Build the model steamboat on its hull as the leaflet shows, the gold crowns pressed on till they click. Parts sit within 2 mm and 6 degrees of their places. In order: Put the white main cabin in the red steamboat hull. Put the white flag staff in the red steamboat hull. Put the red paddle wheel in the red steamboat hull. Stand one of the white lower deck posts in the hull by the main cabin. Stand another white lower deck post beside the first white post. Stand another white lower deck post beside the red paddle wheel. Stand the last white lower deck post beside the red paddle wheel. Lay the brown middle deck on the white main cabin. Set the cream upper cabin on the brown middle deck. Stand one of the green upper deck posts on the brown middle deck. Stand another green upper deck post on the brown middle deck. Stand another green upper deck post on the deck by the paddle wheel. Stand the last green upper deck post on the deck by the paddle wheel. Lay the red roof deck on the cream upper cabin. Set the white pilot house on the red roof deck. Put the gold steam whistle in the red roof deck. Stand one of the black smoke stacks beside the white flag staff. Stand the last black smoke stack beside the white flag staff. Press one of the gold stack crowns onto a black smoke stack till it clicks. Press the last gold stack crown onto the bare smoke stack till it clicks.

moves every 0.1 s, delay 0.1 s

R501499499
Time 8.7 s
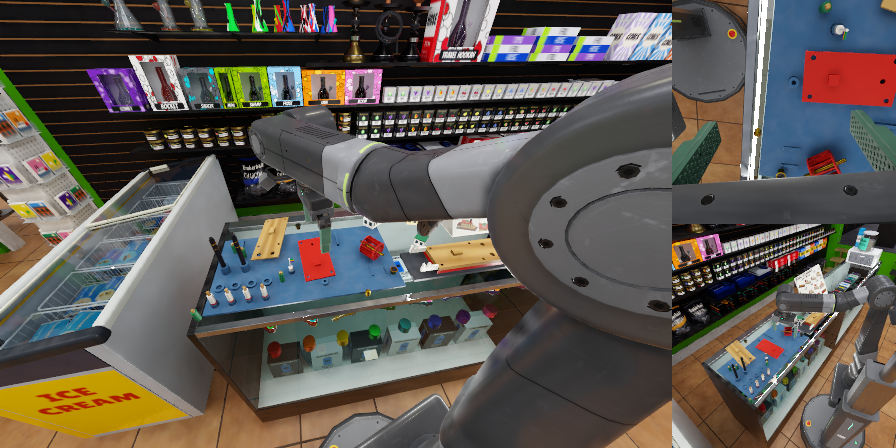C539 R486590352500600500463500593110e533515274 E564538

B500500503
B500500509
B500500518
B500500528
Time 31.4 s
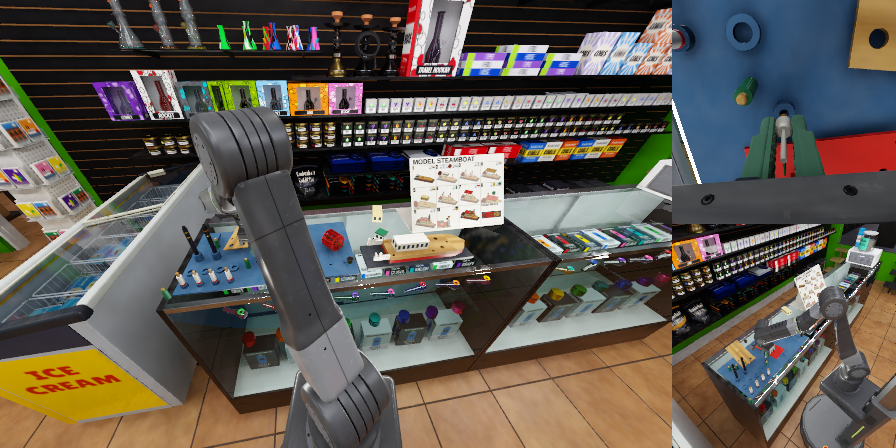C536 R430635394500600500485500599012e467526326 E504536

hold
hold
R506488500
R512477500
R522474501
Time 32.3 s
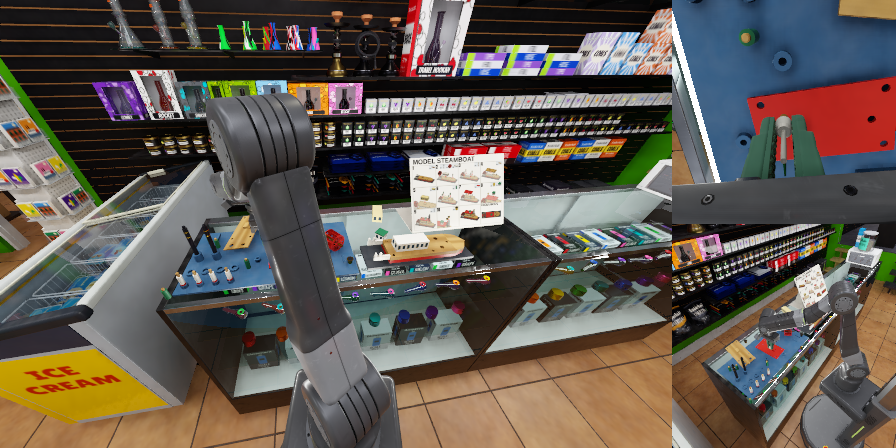C536 R443624395500600500485500599012e477522321 E504536

R558493504
R558496505
R558497505
R558497505
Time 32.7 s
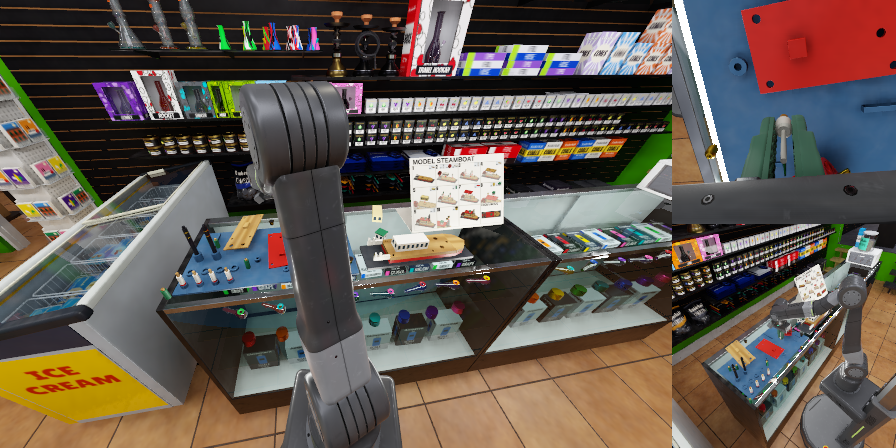C536 R467621397500600500485500599012e487519318 E504536

R558497505
R558498505
R558498505
R558497504
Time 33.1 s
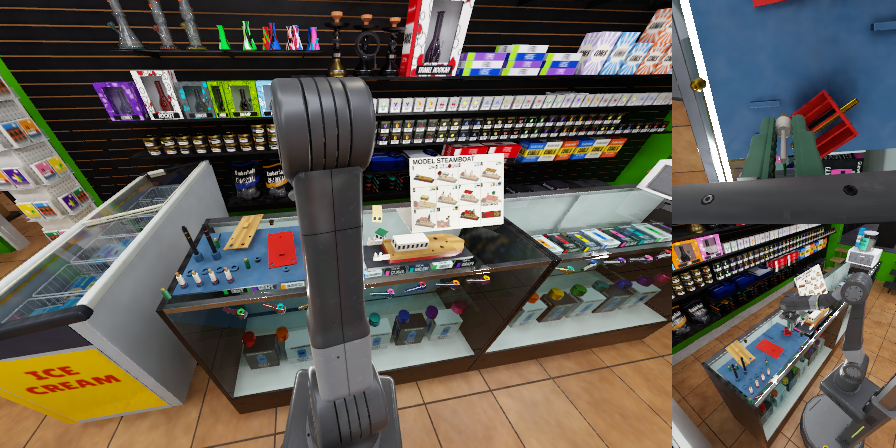C536 R491620400500600500485500599012e494518318 E504536

R558497505
R558497505
R558497505
R558498505
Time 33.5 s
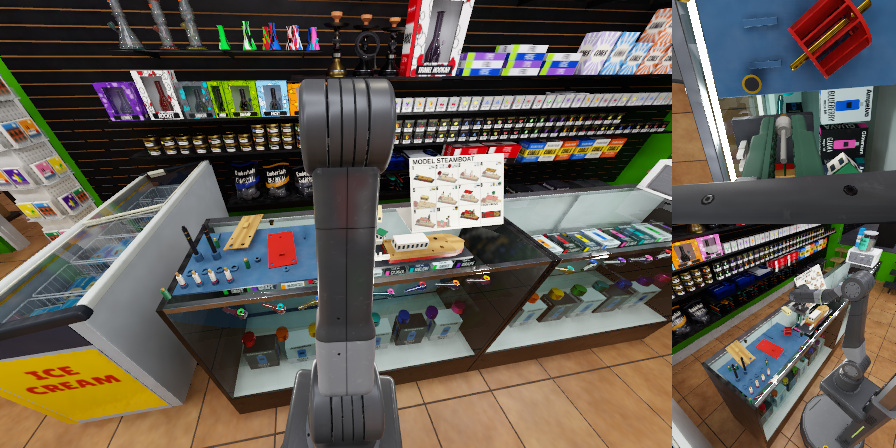C536 R516619402500600500485500599012e501518321 E504536

R557498505
R557497505
R557497505500501499500
R557497505
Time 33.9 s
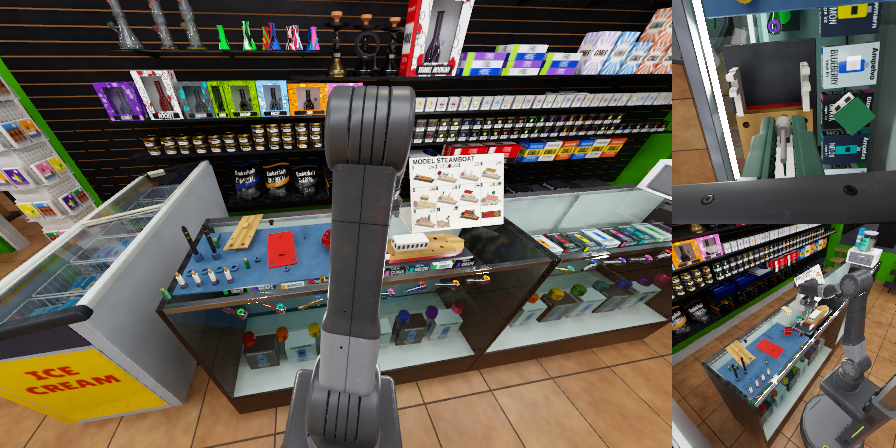C536 R540618404500600500485500599012e509521326 E504536

R557497504500500499500
R557498504
R557498504
R557500505
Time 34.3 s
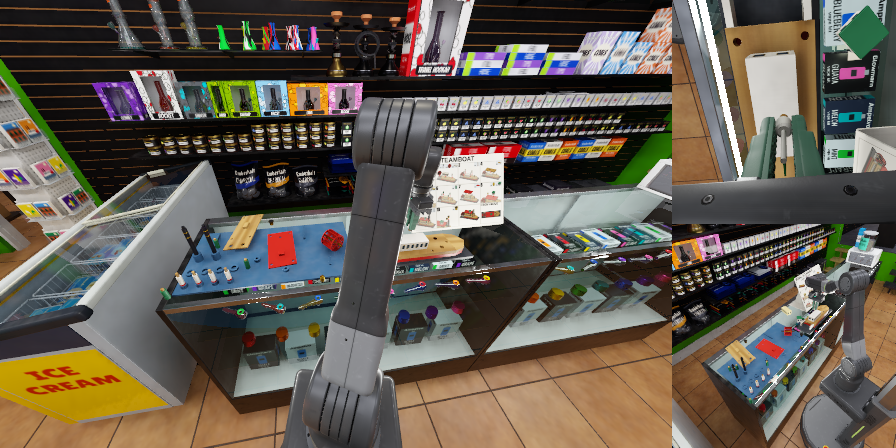C536 R565617406500600500485500599012e519525333 E504536

R556502505
R552507504
R546512503
R535518502
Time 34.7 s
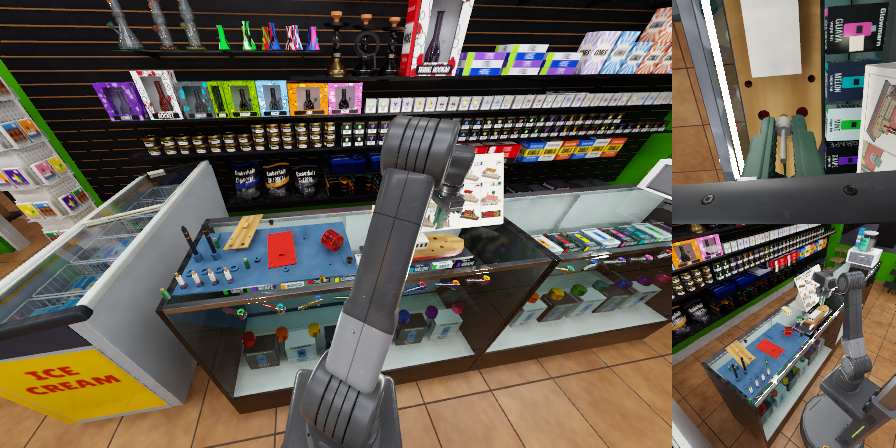C536 R588619408500600500485500599012e531532341 E504536

R524522501
R512521500
R504518499
R499510499
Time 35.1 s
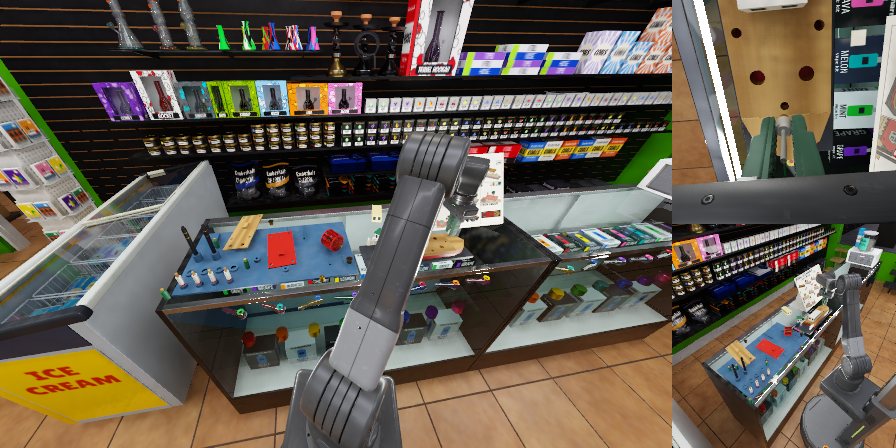C536 R600628409500600500485500599012e539539346 E504536

hold
hold
R499499499
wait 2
R498499500
R497499500
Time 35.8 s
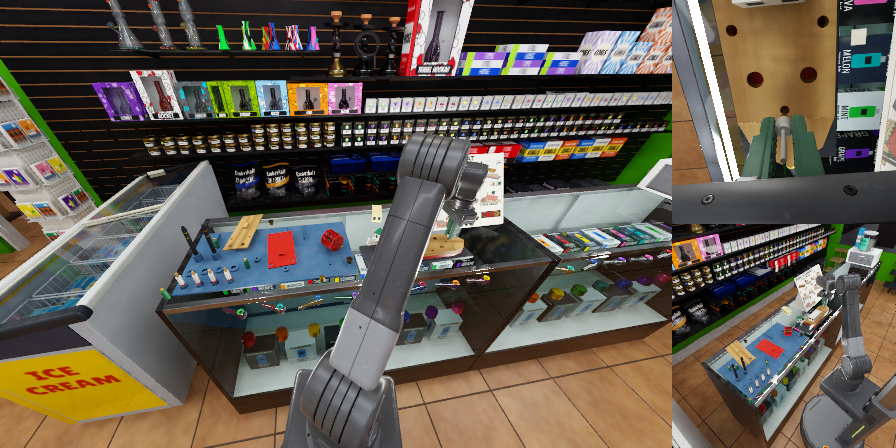C536 R600630409501600500485500599012e540539346 E504536

hold
hold
hold
R499504499
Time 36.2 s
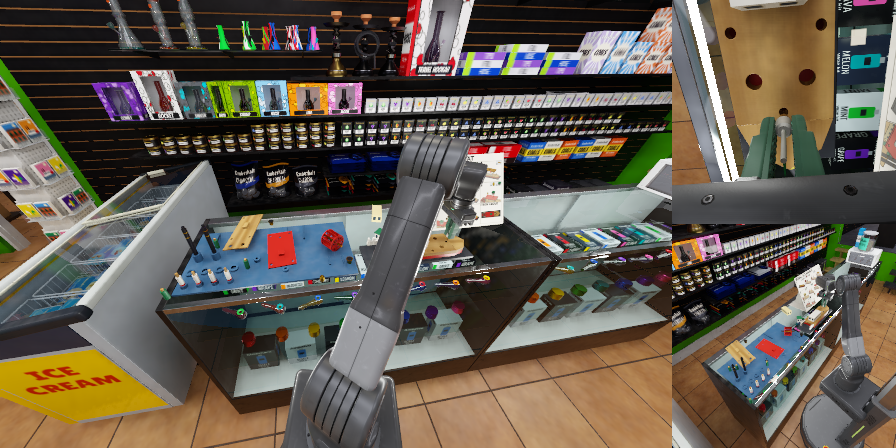C536 R600630409501600500485500599012e539539347 E504536

R499508499
R499508499
R499505499
R498504498
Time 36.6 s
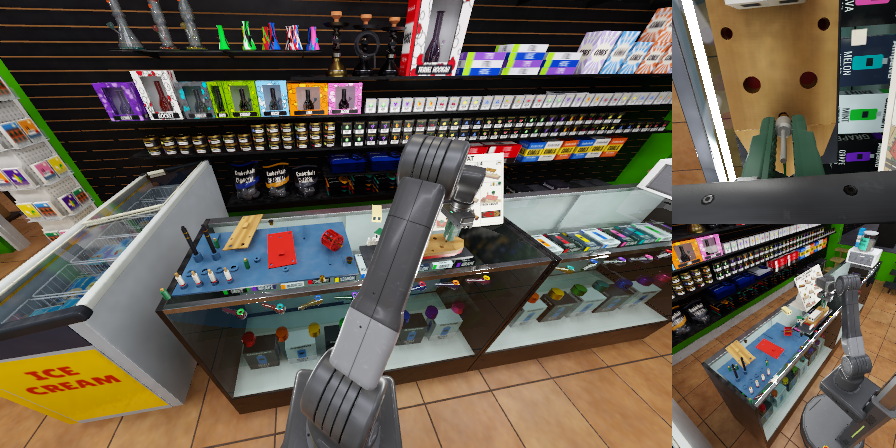C536 R600633409501600500485500599012e540540347 E504536

R498504498
R499505499
R499505499
R499503499
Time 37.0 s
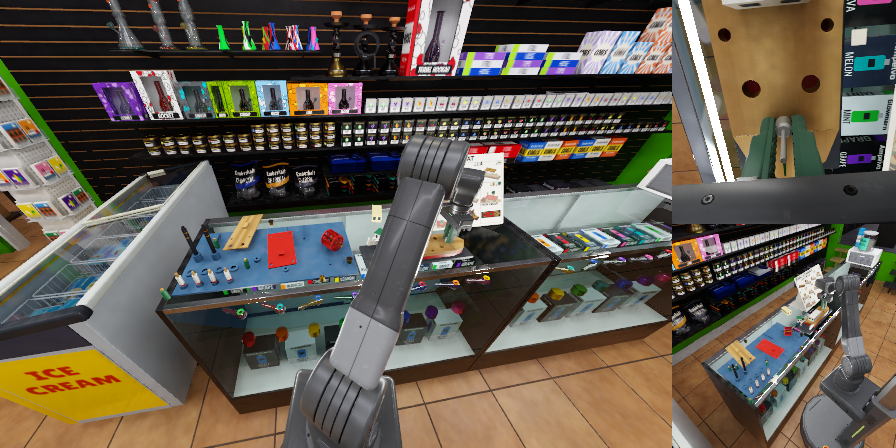C536 R600636409501600500485500599012e540541348 E504536

hold
hold
R499500499500500499515
R499500499500500499509
hold
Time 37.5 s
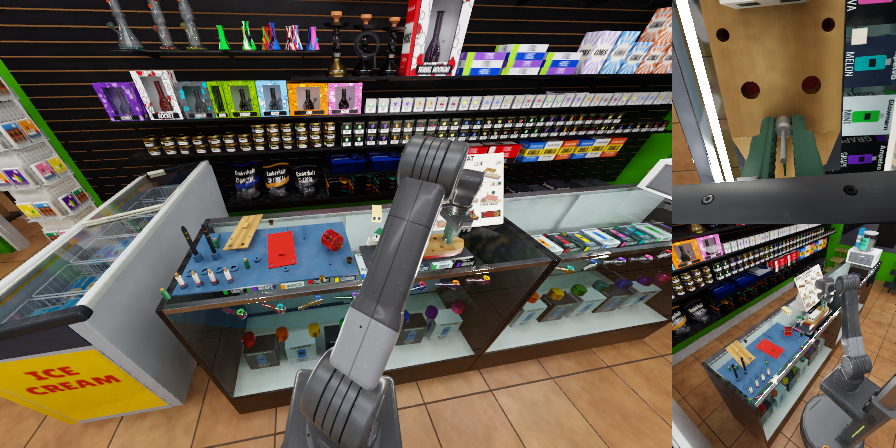C536 R600636409501600500485500599012e540541348 E504536

hold
R499499499
R499498499
hold
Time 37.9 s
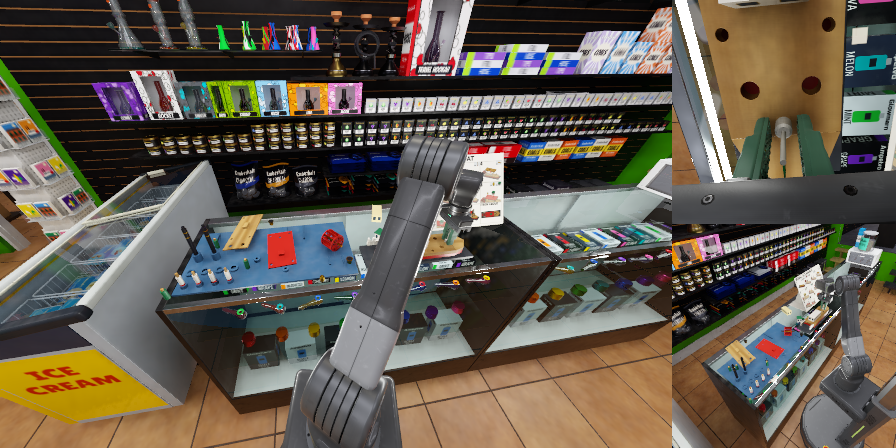C536 R600637409501600500485501599021e540541348 E504536

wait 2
R499489499
R499478499
R499472499
R498474499
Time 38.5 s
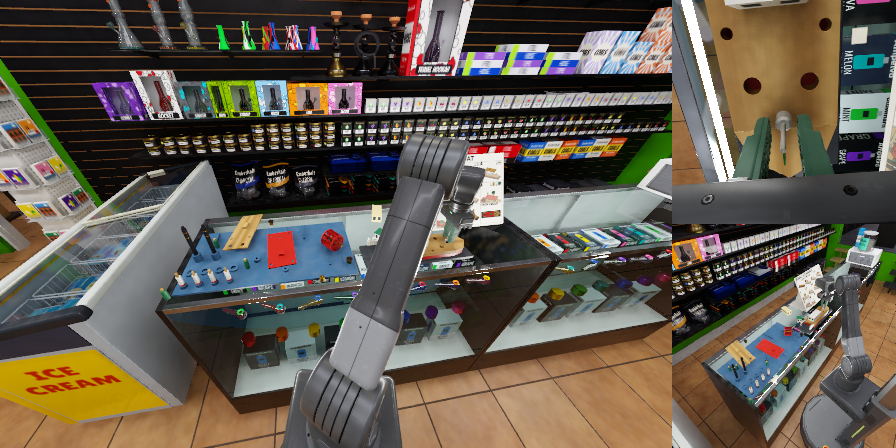C536 R600632409501600500485500599021e539540347 E504536

R494477499
R487481500500499500500
R475488499500496500500
R463493499500494500540
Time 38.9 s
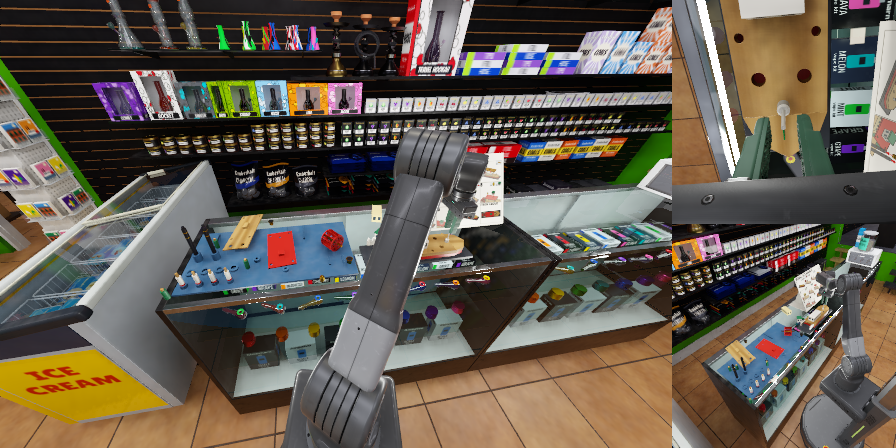C536 R597623409501600500485500599021e536536344 E504536

R452495500500492500540
R447497500500491501540
R445498500500491501540
R445498500500491500521
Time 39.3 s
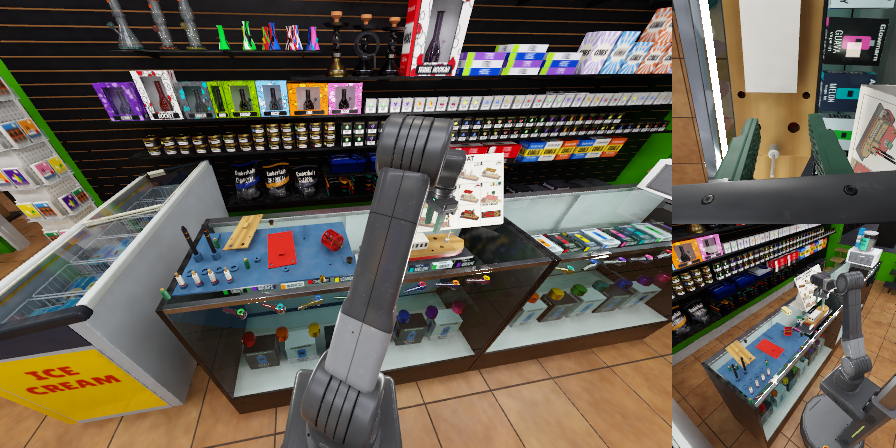C536 R579621410501600500474500597051e526530340 E504536

R444498500500491500500
R444498499500491501500
R445498500501491501500
R446498500501491501500
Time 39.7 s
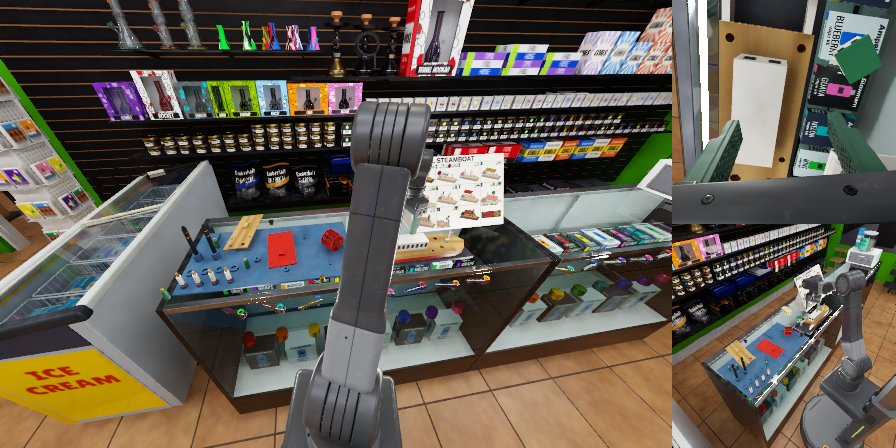C536 R556620410501600500461500592072e515525335 E504536

R445499500500491500500
R445499500500491500500
R445498499500490501500
R446498499500490501500
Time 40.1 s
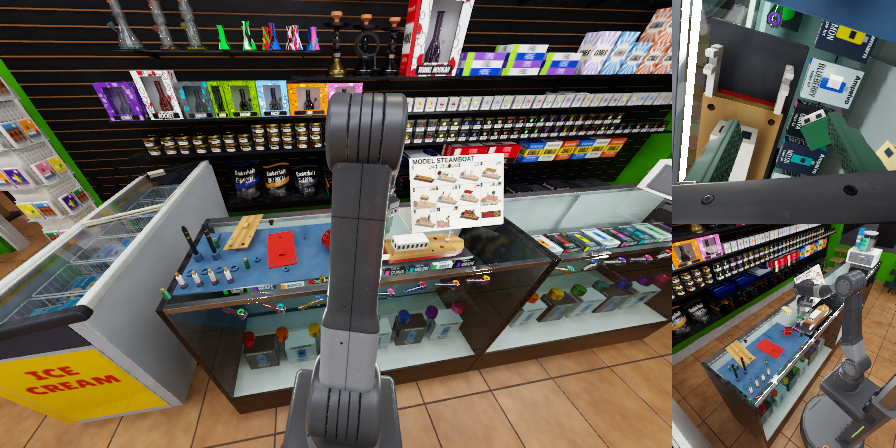C536 R533620411501600501449500586072e506522330 E504536

R446499500500491501500
R446499500500491501500
R450499499500492501500
R456501499500493501500
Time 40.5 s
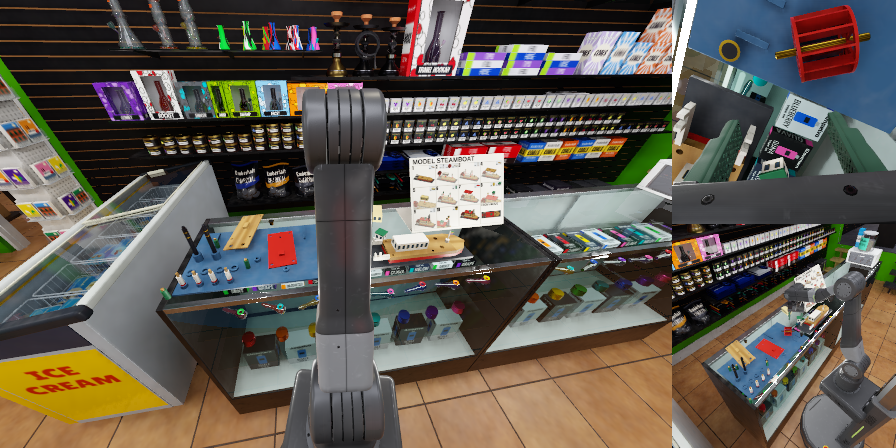C536 R510620411500600501437500578072e499521328 E504536

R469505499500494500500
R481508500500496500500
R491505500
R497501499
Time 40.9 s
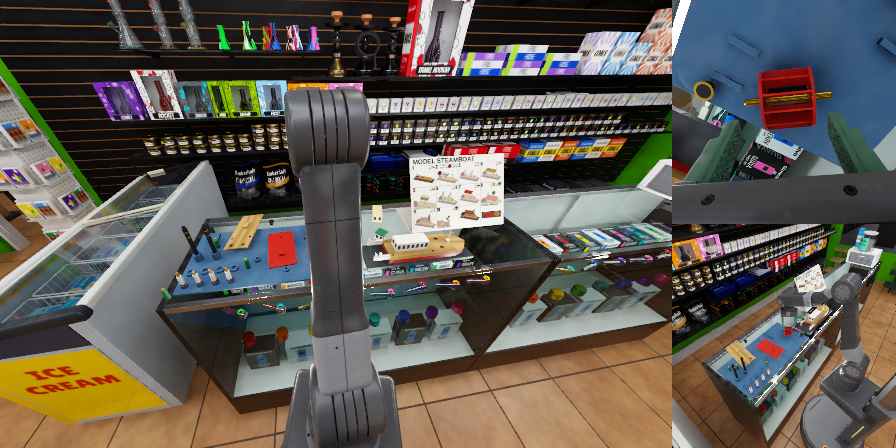C536 R496622411501600500431500572072e494521328 E504536

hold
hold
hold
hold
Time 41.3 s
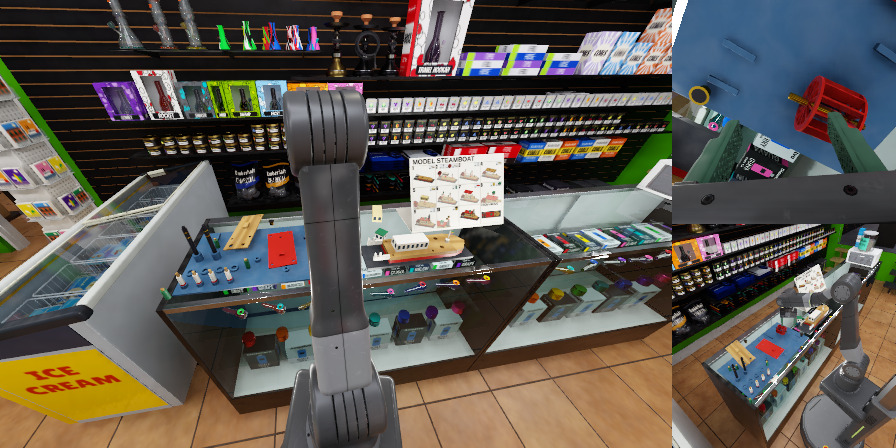C536 R495622411500600500431500572072e494521328 E504536

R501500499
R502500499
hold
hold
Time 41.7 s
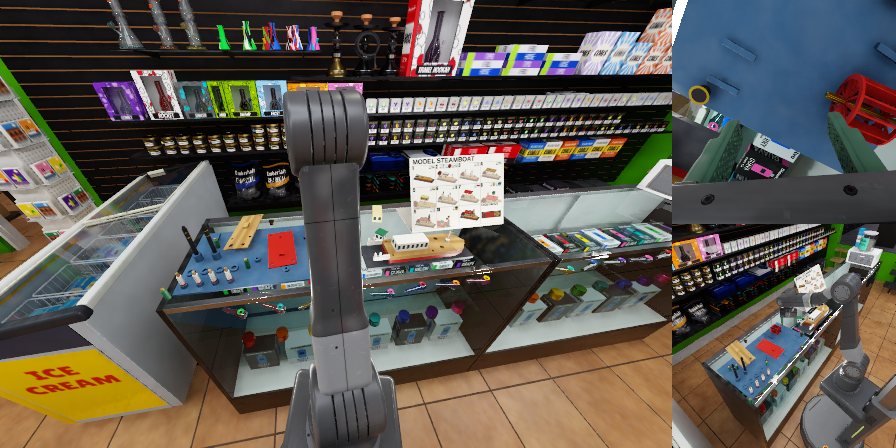C536 R495622411500600500431500572072e494522328 E504536

hold
R495494506500506500500
R490490515500513500500
R485492523500517500500
R482496526500519500500
